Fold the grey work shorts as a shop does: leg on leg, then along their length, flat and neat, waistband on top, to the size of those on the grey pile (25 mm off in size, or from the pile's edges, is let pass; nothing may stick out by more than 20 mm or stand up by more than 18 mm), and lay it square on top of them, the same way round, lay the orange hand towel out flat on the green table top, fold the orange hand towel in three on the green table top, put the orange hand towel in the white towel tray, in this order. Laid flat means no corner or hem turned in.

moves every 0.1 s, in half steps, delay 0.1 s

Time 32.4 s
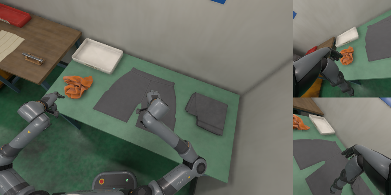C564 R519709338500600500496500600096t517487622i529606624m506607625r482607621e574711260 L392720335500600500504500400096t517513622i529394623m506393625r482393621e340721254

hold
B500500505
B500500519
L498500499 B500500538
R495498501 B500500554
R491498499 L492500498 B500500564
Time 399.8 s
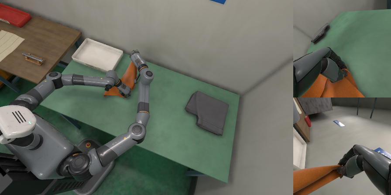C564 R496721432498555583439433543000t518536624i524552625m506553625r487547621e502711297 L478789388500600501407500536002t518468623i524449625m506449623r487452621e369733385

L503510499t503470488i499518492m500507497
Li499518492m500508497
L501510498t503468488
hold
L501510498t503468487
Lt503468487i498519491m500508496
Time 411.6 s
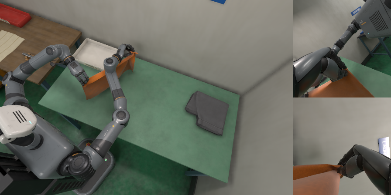C564 R488725444573556539492450586001t517536624i524552625m506553625r487547621e479716317 L416727377533588466438547563001t518466624i524449625m506450624r487452621e313726376

R525528485495510501500 L519536488502500501500
R530528480496512502500 L525532485
R534530478495512504500 L531530479502500501500
R535528479494512503500 L534530474503500502500
R534528478494512503500 L536530470
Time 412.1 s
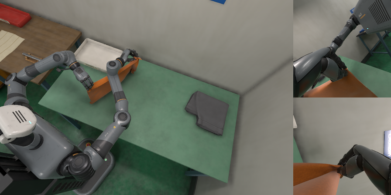C564 R497734438576559528503455589001t517535624i524552625m506553625r487547621e481718315 L424737372531589468437545564001t518467624i524449625m506450624r487452621e316729377

R531530479494512503500 L535528472502500501500
R531530479495512504500t503531486 L534528474503500502500
R530528480496510507500 L532530477
R529528482498510508500 L529530478501498503500
R526526483498510508500 L529528478502500504500
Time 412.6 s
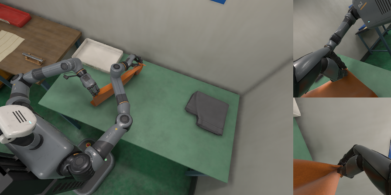C564 R505742432574564518515458590001t517535624i524552625m506553625r487547621e483721313 L432745365529591469436543564001t518467624i524449625m506450624r487452621e321733378

R524528482499508506500 L525526480503500502500e514500508
R523526484497508505500 L524526482e511504504
R522522485497508505500 L522526483502498501500
R520520486497508505500 L521522484502500501500
R520520486499508506500e507500495 L518520485502500501500
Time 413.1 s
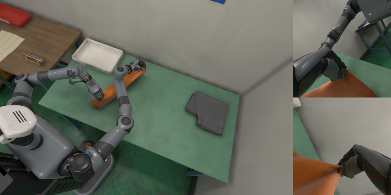C564 R510749427572569511523461589000t517535624i524552625m506553624r487547621e484724311 L438752361528591471436540565001t518467624i524449625m506450624r487452621e325734380

R518518489500506504500 L517518487502500501500
R515516490498506503500 L516518488503500502500
R512516491498504503500 L513516489
R511512493498504503500 L512512491
R511512493498504503500 L509512492
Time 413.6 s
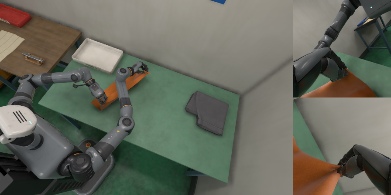C564 R514753425570571507528463589000t517535624i524552625m506552624r487547621e485725310 L442756358527592472435539566001t518467624i524449625m506450624r487452621e329736380

R509510492498504503500 L508510493502500501500
R508510493 L508510493
R507508495499502502500 L508510493
R507508495499504502500 L507508495
L505504496
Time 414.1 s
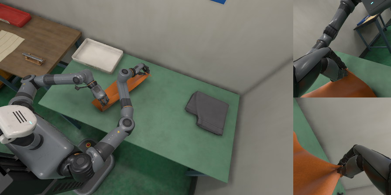C564 R516756423568573505532465588000t517535624i524552625m506552624r487547621e486726310 L444759357526593473435538566001t518467624i524449625m506450624r487452621e331738380

hold
hold
hold
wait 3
B497500500
R501500498 B486500500
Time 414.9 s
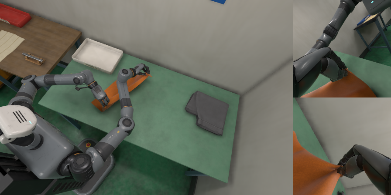C564 R516756423568573504532465588000t517535624i524552625m506552624r487547621e485726309 L444759356526592473435538566001t518467624i524449625m506450624r487452621e331738380

B472500500
B463500500
R492488491503500499500 B464500500
B474500500
hold
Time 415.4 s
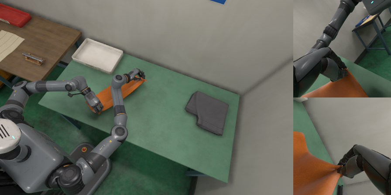C564 R505754408569572505532464588000t517535624i524552625m506552624r487547621e476726296 L434758341527593473435538566001t518467624i524449625m506450624r487452621e321738367

hold
hold
hold
hold
hold
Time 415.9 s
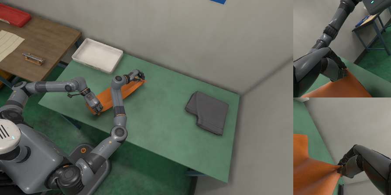C564 R507755409568573505532464588000t517535624i524552625m506552624r487547621e476726296 L435759343526593473435538566001t518467624i524449625m506450624r487452621e321738367

hold
hold
hold
R499498497
hold
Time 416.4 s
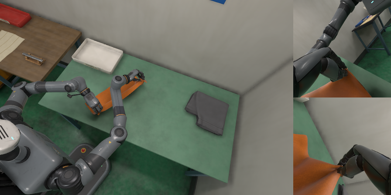C564 R507756409568573505532464588000t517535624i524552625m506552624r487547621e476726296 L435759343526593473435538566001t518467624i524449625m506450624r487452621e321738367

R500500500
hold
R502500501 L503500499
R504500500501502503500 L504502500
R507500500500502504500 L509502501502500501500
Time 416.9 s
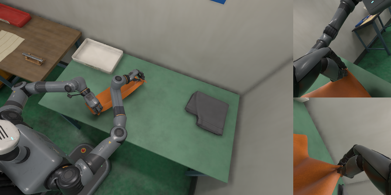C564 R507756410568573504533464588000t517535624i524552625m506552624r487547621e476726296 L435759343526593473435538566001t518467624i524449625m506450624r487452621e322738367

R509502501500502504500 L511502502
R509502501500502504500 L511502502502500501500
R509504501500502504500 L510504499
R512504500501502505500 L512504500502500501500
R512504500501504505500 L513504501
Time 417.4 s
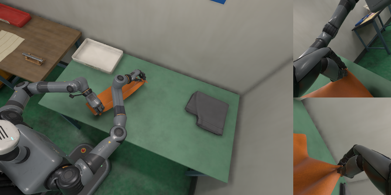C564 R510757410564577503536466587000t517535624i524552625m506552624r487547621e475725297 L439760343525593474435536566001t518467624i524449625m506450624r487452621e325738368

R514506499501504505500 L515506502503498502500
R514506499500504507500 L516506500
R517508498499504509500 L516508500503500502500
R516506500499504509500 L516508500503500502500
R519510499499506509500 L516510500
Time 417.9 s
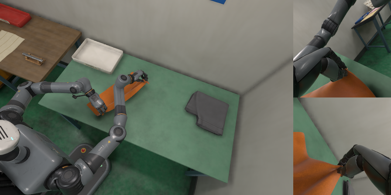C564 R514759409559581501542468585000t517535624i524552625m506552624r487547621e474725298 L442762343524594477434533567001t518467624i524449625m506450624r487452621e329739369

R519512499501506510500 L517512498502498504500
R520514498501506510500 L518512497504498505500
R524514495503506511500 L519514495505500503500
R524518491502506513500 L519516490505500503500
R524524486502506513500 L520518489504498505500
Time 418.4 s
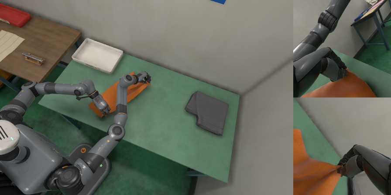C564 R520764408550587499550472582000t517535624i524551625m506552624r487547621e473725299 L448767342520596480432528567001t518467624i524449625m506450624r487452621e335739369

R526526483502506513500 L520520486504498505500
R527528481502506513500 L519522483504500505500
R526530478502506513500 L518520481505500503500
R525530477502506513500 L518520481505498503500
R524530479502506513500 L518524481504498505500
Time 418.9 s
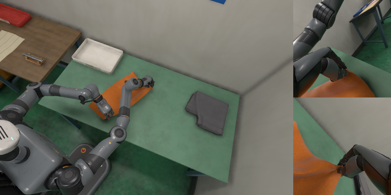C564 R526771403540592498557477579000t517535624i524551625m506552624r487547621e475728296 L452772338517597484430523568001t518467624i524449625m506450624r487452621e341741369

R523528481501508514500 L518524481504500505500
R523526481501506514500 L520520482507500504500
R521524484504504514500 L519520483506500506500
R521522484505504512500 L518520485506500506500
R520522486505504512500 L518518485506500506500
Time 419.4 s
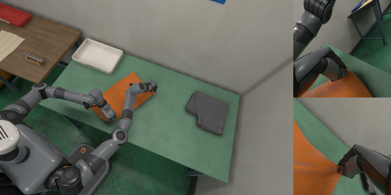C564 R532779398527596499564483575000t516535624i524551625m506552624r487547621e476730294 L458779333511599490429515569001t518467624i524449625m506450624r487452621e348742368

R517520487505504512500 L515518486506500506500
R516518488505502512500 L514516487506500506500
R513516489503502511500 L514514487506500506500
R513514489503504511500 L514514487506498506500
R512512491504502509500 L512514488504500505500
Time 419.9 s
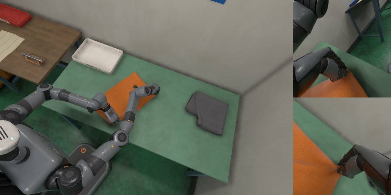C564 R535784395517599502568487572000t516535624i524551625m506552624r487547621e477731292 L462783330506600495428508569001t518467624i524449625m506450624r487452621e355742367

R511512493504502509500 L511512490505500503500
R508510493502502508500 L509510492505500503500
R508508493502500508500 L509510492503500502500
R508506493 L508508493502500504500
R507506495501500505500 L507508492502500504500
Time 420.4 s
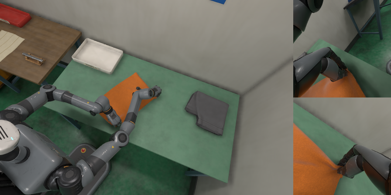C564 R537787393511599504568489572000t516535624i524551625m506552624r487547621e478731292 L464786328503600498428504569001t518467624i524449625m506450624r487452621e360742366

R505506496501500505500 L507506492503500502500
R505504496501500505500 L506506494503500502500
R505504496502500504500 L506506494
R505504496502500504500 L506506494502500501500
hold
